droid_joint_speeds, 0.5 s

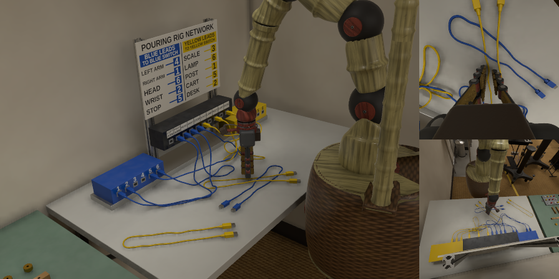R joints 13 14 40 109 0 17 144, 442 -93 36, -1 0 -100, -40 91 0, 15. Torso joints 252. Base. Camera -66 1212 864, 40 -80 -44, -90 -42 -6

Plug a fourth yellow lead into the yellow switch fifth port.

[0.00, 0.06, 0.03, -0.03, 0.00, -0.05, 0.00, 0.89, 0.000, 0.000, 0.000, 0.000]
